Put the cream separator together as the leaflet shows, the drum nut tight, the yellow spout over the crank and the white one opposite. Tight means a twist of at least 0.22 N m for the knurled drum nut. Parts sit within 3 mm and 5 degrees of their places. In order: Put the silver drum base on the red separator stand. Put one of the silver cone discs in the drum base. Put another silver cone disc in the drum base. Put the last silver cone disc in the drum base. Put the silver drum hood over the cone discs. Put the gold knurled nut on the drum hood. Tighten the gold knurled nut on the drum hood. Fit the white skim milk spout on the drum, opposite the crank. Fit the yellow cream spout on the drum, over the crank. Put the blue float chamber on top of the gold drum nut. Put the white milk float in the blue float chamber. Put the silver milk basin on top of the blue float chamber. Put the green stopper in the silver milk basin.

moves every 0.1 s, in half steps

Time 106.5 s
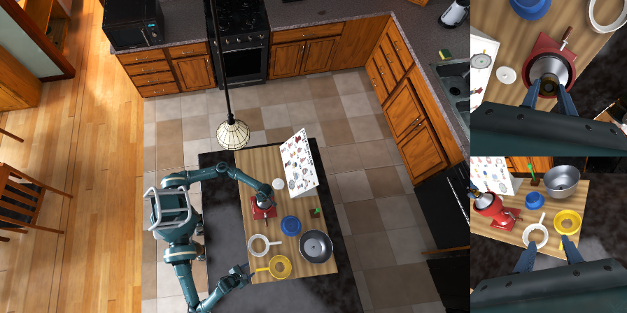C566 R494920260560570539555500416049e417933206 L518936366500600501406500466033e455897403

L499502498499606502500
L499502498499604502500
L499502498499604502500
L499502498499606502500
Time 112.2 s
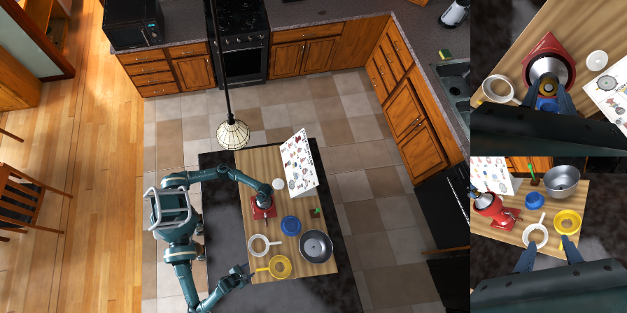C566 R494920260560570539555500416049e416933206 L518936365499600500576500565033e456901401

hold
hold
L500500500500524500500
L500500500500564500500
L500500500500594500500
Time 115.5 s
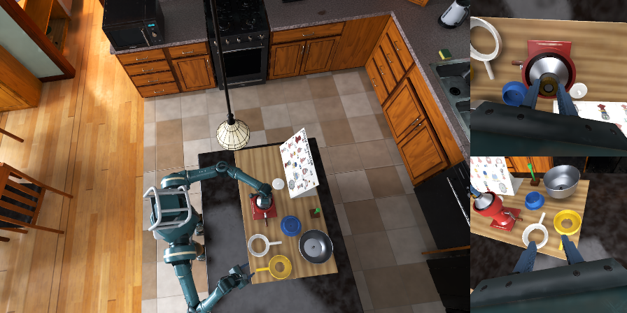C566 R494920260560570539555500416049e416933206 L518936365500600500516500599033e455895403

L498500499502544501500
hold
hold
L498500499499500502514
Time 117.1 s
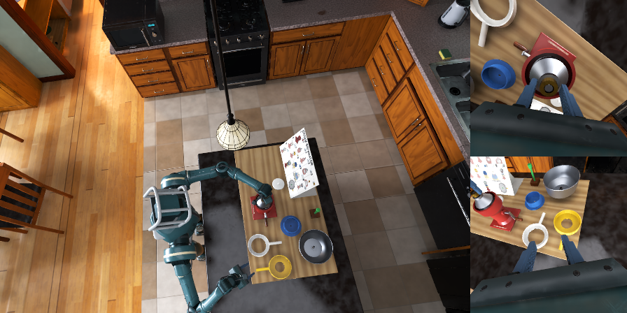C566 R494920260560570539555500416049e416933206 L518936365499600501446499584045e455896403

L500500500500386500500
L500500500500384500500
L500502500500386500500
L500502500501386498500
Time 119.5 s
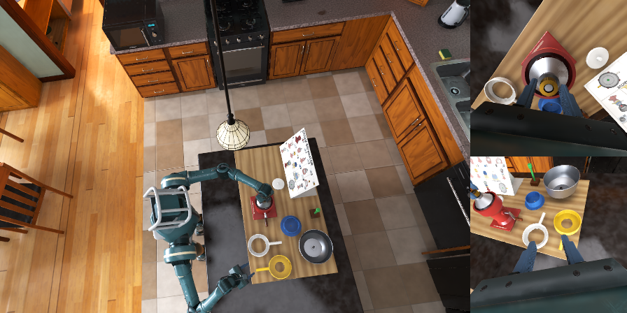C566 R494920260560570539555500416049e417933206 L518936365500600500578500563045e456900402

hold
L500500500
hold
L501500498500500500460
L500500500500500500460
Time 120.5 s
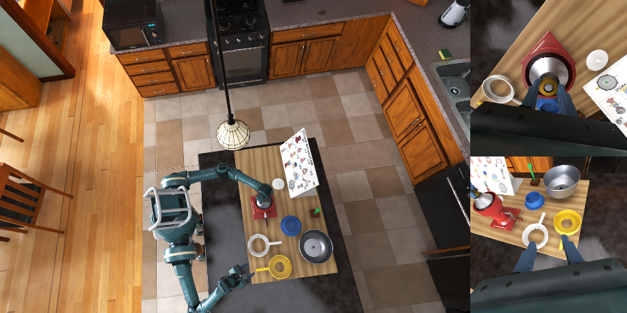C566 R494920260560570539555500416049e417933206 L518936365500600500577500564033e456900402

L500500500500568500500
L500500500500602500500
L500500500500614500500
L500500500500614500500
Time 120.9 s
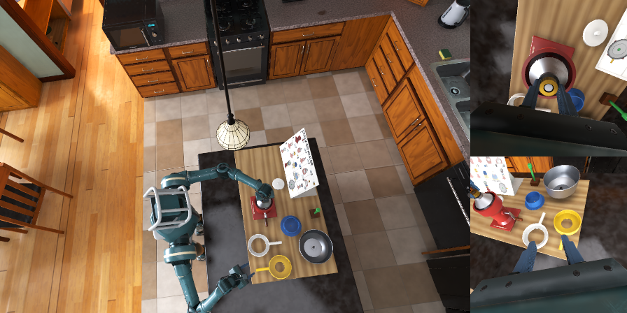C566 R494920260560570539555500416049e417933206 L518936365499600500600500508033e455899402

L500500500500614500500
L500500500500614500500
L500500500500614500500
L500500500500616500500
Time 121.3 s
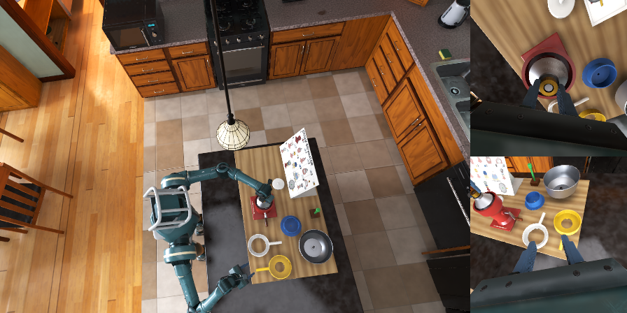C566 R494920260560570539555500416049e417933206 L518936365499600501580501441033e455898402

L500500500500616500500
L500500500500614500500
L501500498499616502500
L501500498499614502500
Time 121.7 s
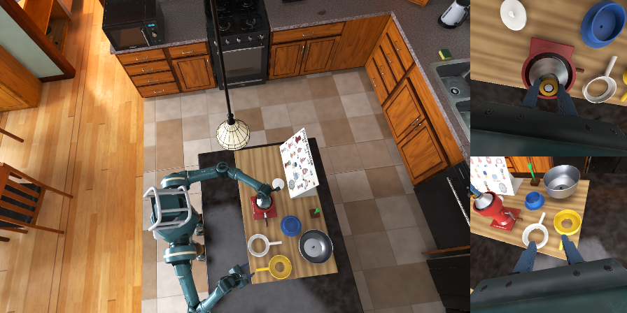C566 R494920260560570539555500416049e417933206 L518936365500600501500501400033e455897402

L501500498498614501500
L499500498498614499500
L499502498498616499500
L499500498499616502500
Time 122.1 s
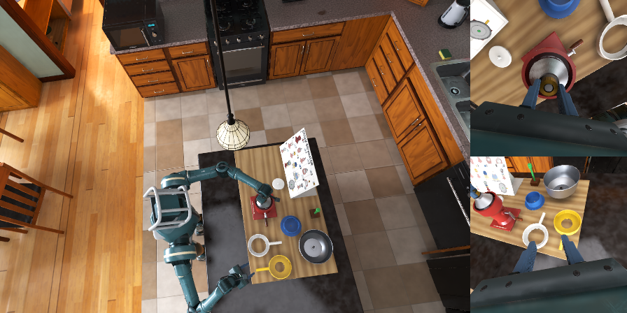C566 R494920260560570539555500416049e417933206 L518936366500600501427501432033e455897403

L501500498499614502500
L499500498499614502500
L499502498499616502500
L499502498499616502500
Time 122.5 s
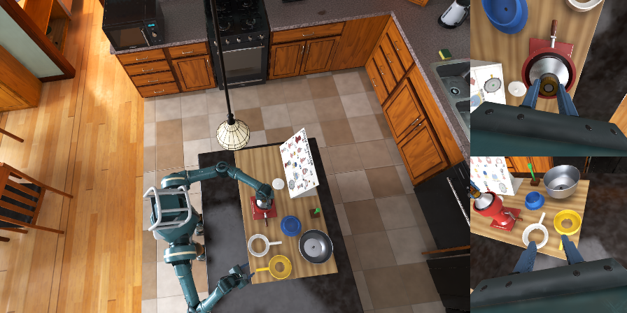C566 R494920260560570539555500416049e417933206 L518936366500600501400500506033e455896403

L499502498499616502500
L499502498499614502500
L499502498499616502500
L499502498499614502500
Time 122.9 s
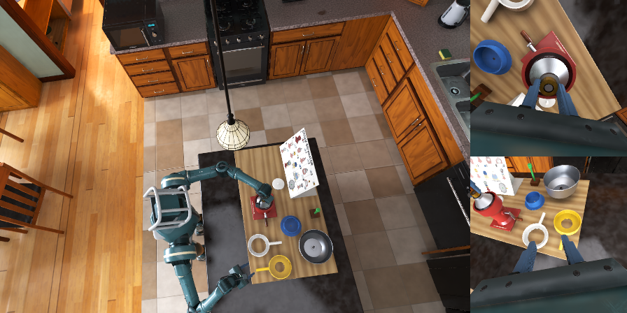C566 R494920260560570539555500416049e417933206 L518936365500600500437500578033e455896403

L498502499499616502500
L498502499499614502500
L498502499501616502500
L498502499502590501500
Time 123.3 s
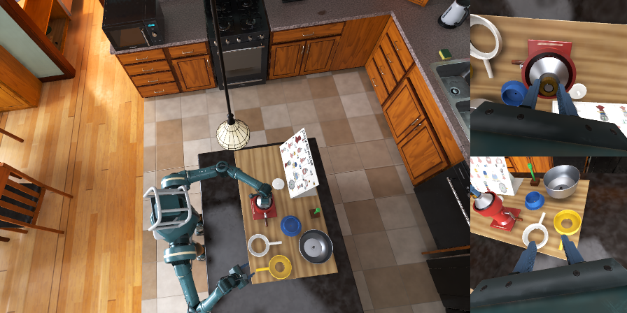C566 R494920260560570539555500416049e417933206 L518936365500600500514500599033e455895403

L498500499502548501500
hold
hold
hold
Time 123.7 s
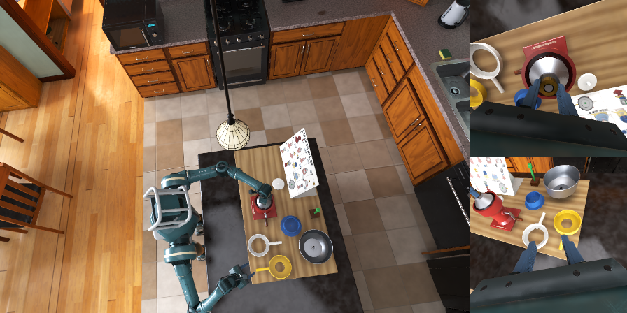C566 R494921260560570539555500416049e417933206 L518936365500600500535500594033e455895403

L498500499500500500514
L498500499500500500512
hold
hold
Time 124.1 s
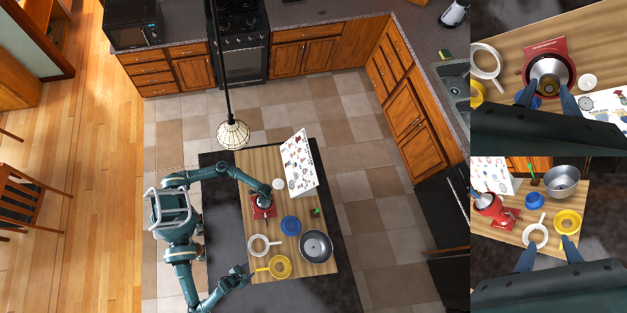C566 R494920260560570539555500416049e417933206 L518936365500600500535500594045e455895404

L502500501500474500500
L500500500500430500500e503508497
L500500500500398500500
L500502500500386500500
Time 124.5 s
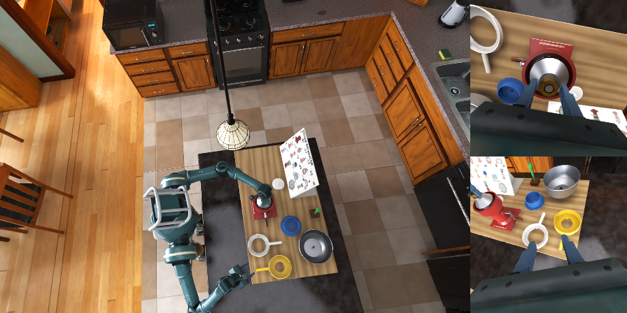C566 R494920260560570539555500416049e417933206 L518936365500600500484500599045e455896403

L500502500500386500500
L500500500500386500500
L500500500500384500500
L500500500500384500500
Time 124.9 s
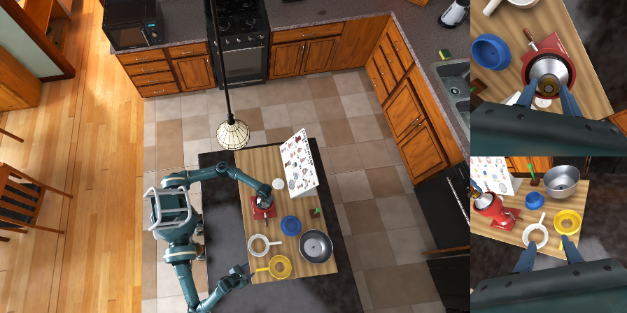C566 R494920260560570539555500416049e417933206 L518936365500600500416499555045e455897403

L500500500500384500500
L500500500500386500500
L500500500500386500500
L500500500500386500500
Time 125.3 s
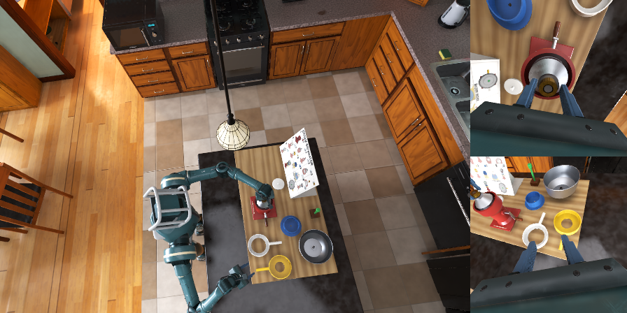C566 R494920260560570539555500416049e417933206 L518936365499600500403499477045e455897403

L500500500500386500500
L500500500500386500500
L499500502500386500500
L499500502502386501500
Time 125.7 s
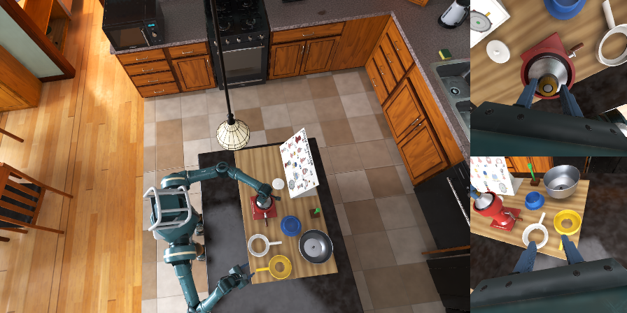C566 R494920260560570539555500416049e417933206 L518936365499600500451500413045e455897403

L500500500502384501500e499508498
L501500498501386498500
L500500500501386498500
L500500500500386500500
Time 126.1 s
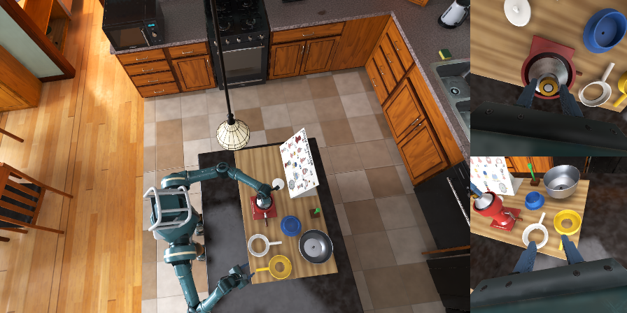C566 R494920260560570539555500416049e417933206 L518936365500600500531501405045e455898403

L500500500500386500500
L500500500500386500500
L500500500500384500500
L500500500500384500500
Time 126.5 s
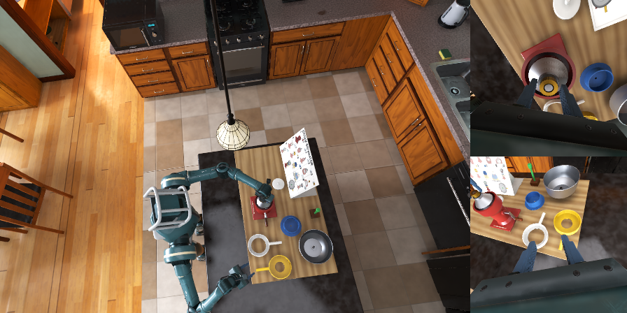C566 R494920260560570539555500416049e417933206 L518936365500600500591500458045e455899403

L500500500500384500500
L500500500500386500500
L500500500500386500500
L500500500500386500500e501512496
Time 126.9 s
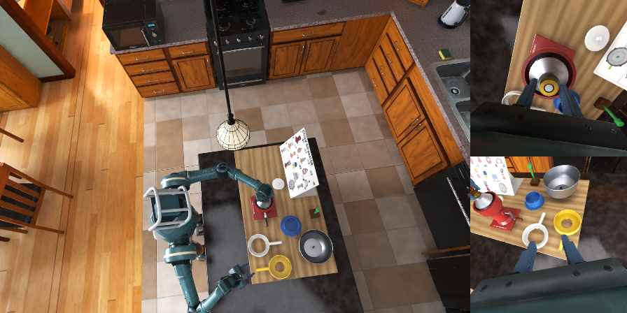C566 R494920260560570539555500416049e417933206 L518936365500600500593500538045e455899402

L500500500500410500500
L500500500500452500500
L500500500
hold
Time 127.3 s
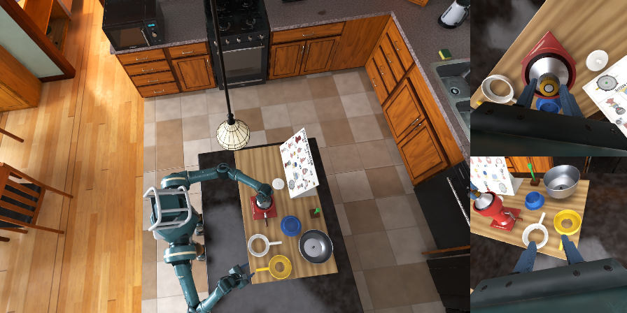C566 R494920260560570539555500416049e417933206 L518936365500600500577500564045e456901402

hold
L500500500500502500460
L500500500500502500460
L500500500500500500460
L500500500500500500465
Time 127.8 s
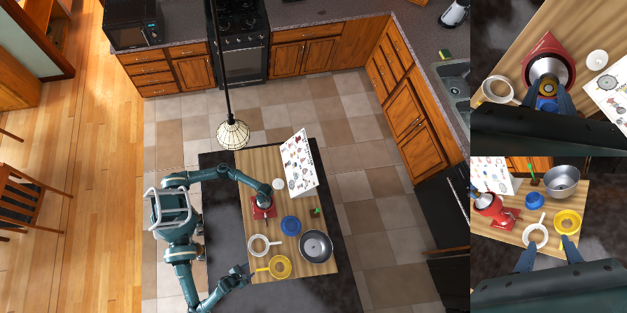C566 R494920260560570539555500416049e417933206 L518936365500600500577500564033e456901402

hold
hold
L500500500500524500500
L500500500500566500500
L498500499500598500500
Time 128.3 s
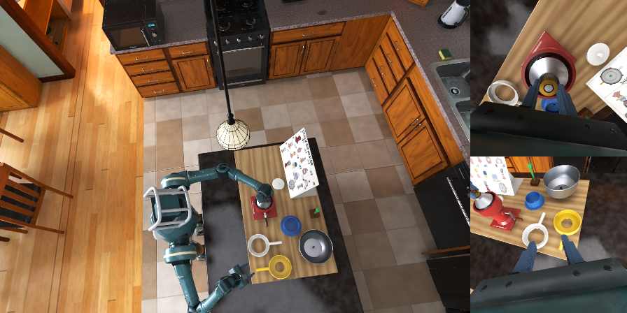C566 R494920260560570539555500416049e417933206 L518936365500600500588500547033e455901402

L498500499500612500500
L500500500500614500500
L500500500499612502500
L500500500500612500500
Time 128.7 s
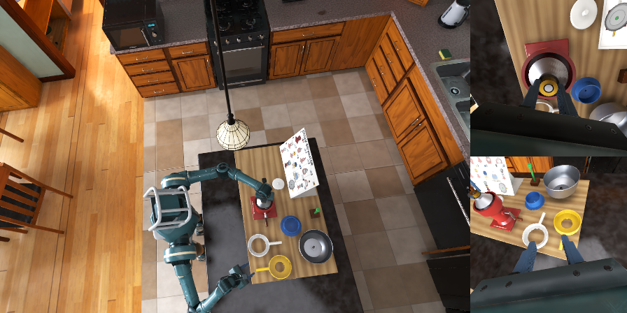C566 R494920260560570539555500416049e417933206 L518936365499600500595501469033e455899402

L499500498500612500500
L498500499500612500500
L498500499500612500500
L500500500500612500500
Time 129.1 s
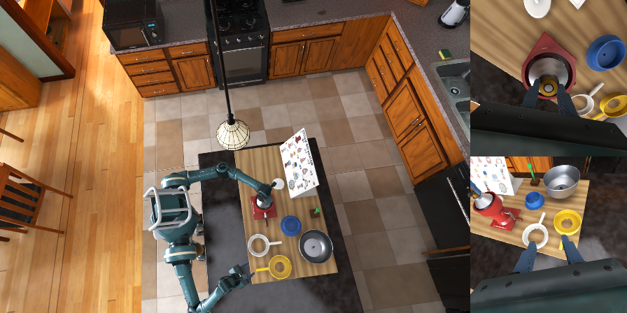C566 R494921260560570539555500416049e417933206 L518936365500600501544501410033e455898403

L501500498499612502500
L501500498499612502500
L499500498500612500500
L498500499500614500500
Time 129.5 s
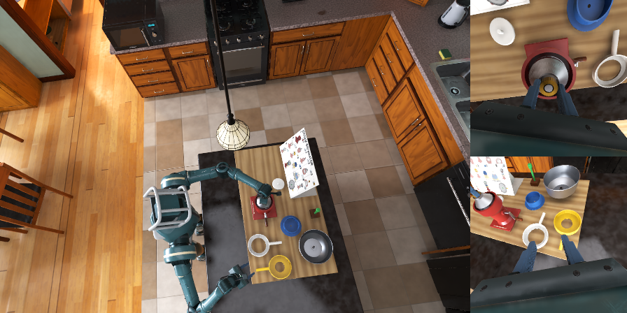C566 R494920260560570539555500416049e417933206 L518936365500600501466501406033e455898403

L498500499499612502500
L501500498499612502500
L499500498499610502500
L499500498499588502500
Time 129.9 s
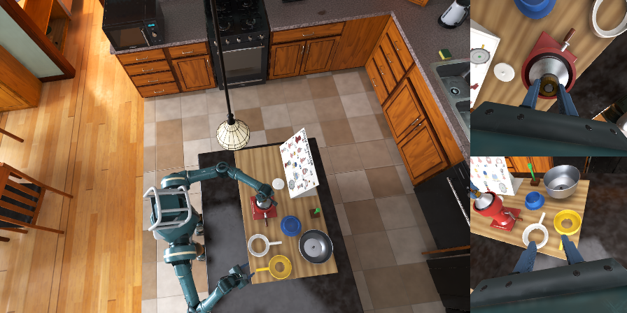C566 R494920260560570539555500416049e417933206 L518936365500600501409500459033e455897403

L499500498499546502500
hold
L498500499
hold
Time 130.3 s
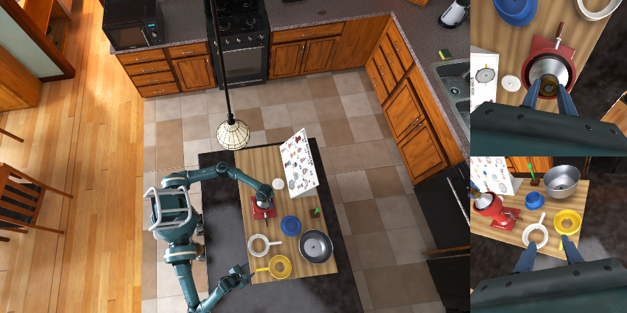C566 R494920260560570539555500416049e417933206 L518937365499600501403500477033e455897402

L498500499498526499500
L498500499498568499500
L498500499500598500500
L498500499499610502500
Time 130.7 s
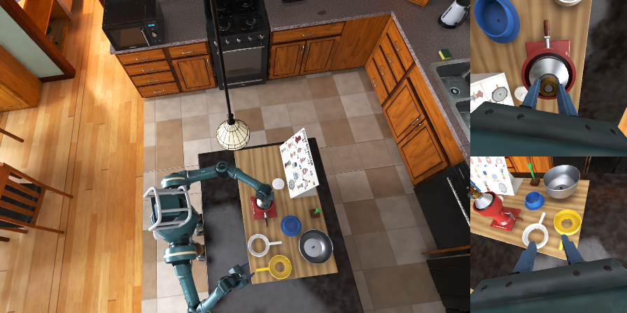C566 R494920260560570539555500416049e417933206 L518937365500600500403500525033e455897403

L500500500499614502500
L500500500500614500500
L500500500500614500500
L500500500500612500500
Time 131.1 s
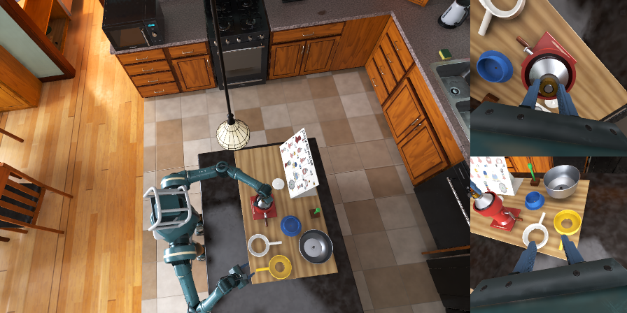C566 R494920260560570539555500416049e417933206 L518937365500600500441500581033e455896403

L500500500500590500500
L500500500500548500500
hold
hold
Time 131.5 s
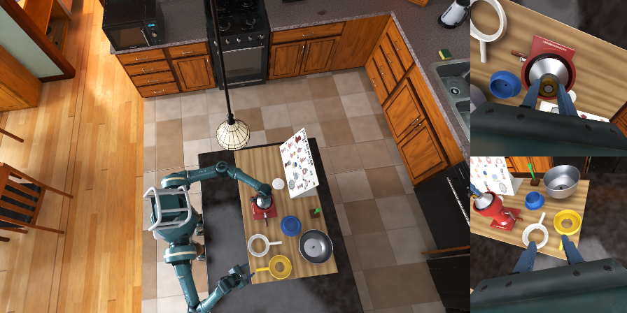C566 R494920260560570539555500416049e417933206 L518936365500600500476500597033e455896403

L501500498500504500517
hold
hold
hold
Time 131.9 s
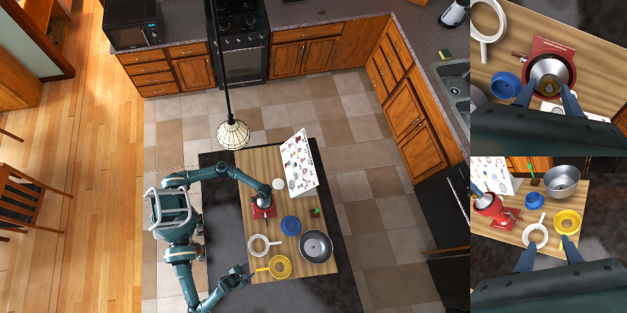C566 R494921260560570539555500416049e417933206 L518937365500600500478500598050e455896403

hold
hold
R506498514502490499500
R514496533505482497500
R522492548505474497500
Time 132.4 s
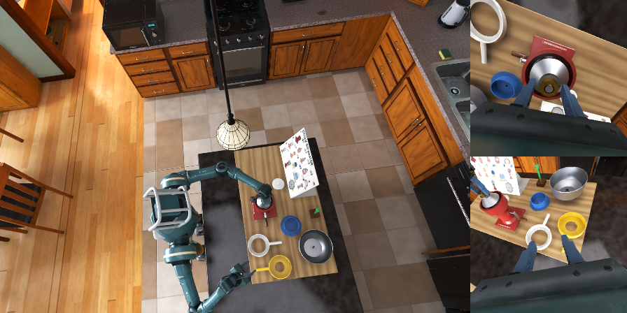C566 R496920265557569545562501421049e418932206 L518936365500600500478500598050e455896403

R524490556505468495500
R525488559505466495500
R525490561507464496500e557510528
R527490561507464496500
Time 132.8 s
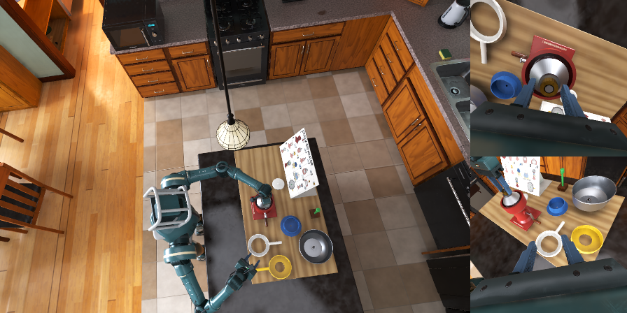C566 R501918277545565561579502439049e427929209 L518936365500600500478500598050e455896403

R525490561507464496500
R523490558507466496500
R523490560507466496500
R523490560507466496500
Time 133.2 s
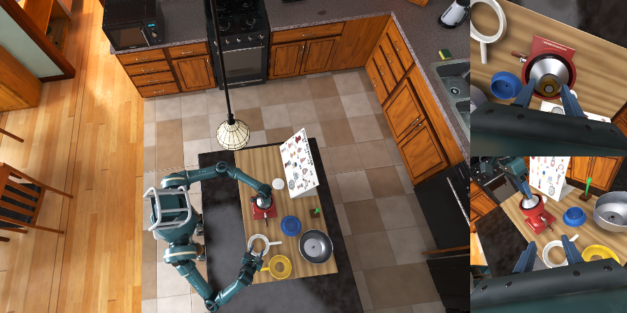C566 R506916289530561573592502461049e440933218 L518936365500600500478500598050e455896403

R524490556505466495500
R524492554505468495500
R522492554507468496500
R517492544505474495500
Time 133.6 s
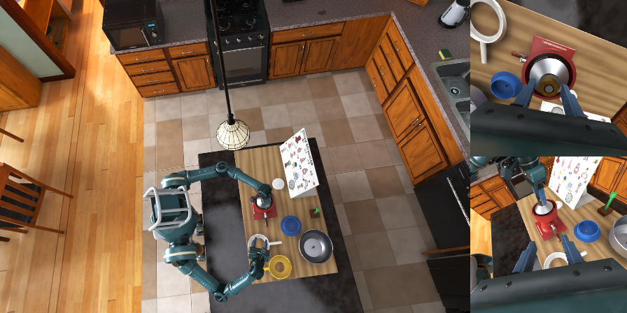C566 R510914300515557581598501481049e452933229 L518936365500600500478500598050e455896403

R510494530503482497500
R505496514 L500500500
hold
hold
L500496500
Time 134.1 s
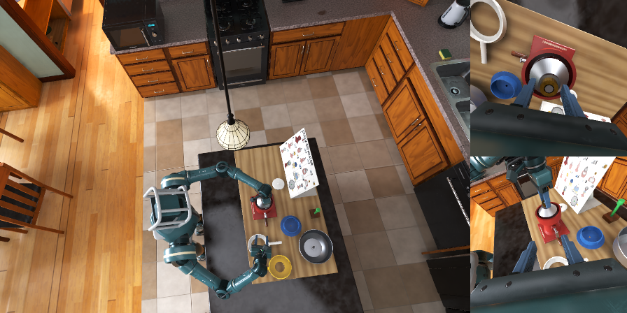C566 R511914304509556582599500489049e455932233 L518937365500600500478500598050e455896403

L499470498
L494448490498496501503
L485460471492484506500
L475492454487472511493
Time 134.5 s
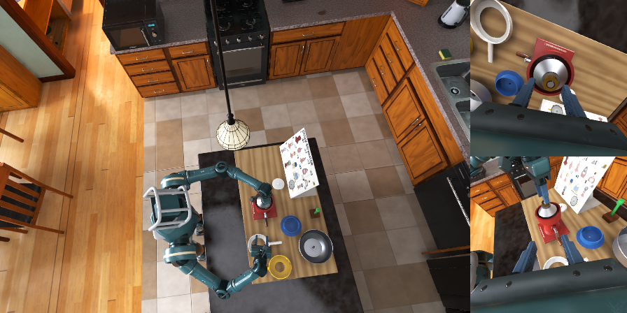C566 R511913303509556582599500489049e455932233 L516929363498600498474502596053e455892401

L472516444484466512500
L473530447484466512496
L475534447482466512500e503544503
L473534447482466512500e503546505
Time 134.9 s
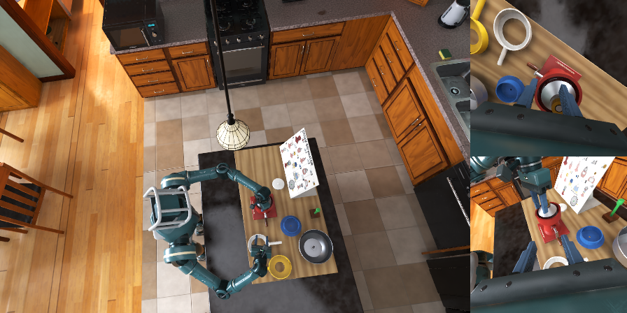C566 R511913303509556582599500489049e455932233 L511934351492599485451509587043e456898401

L473534447482466512500e499540510
L475534447484466512496
L476534446484466512500
L476534446482468512500
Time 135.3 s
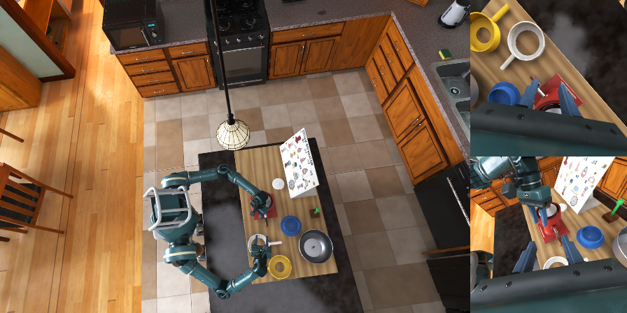C566 R511914304509556582599500489049e455932233 L507941342489596473433513573039e455906402

L476534446482466512500
L477534448482466512496
L477532448483466510500
L477532448483466510500
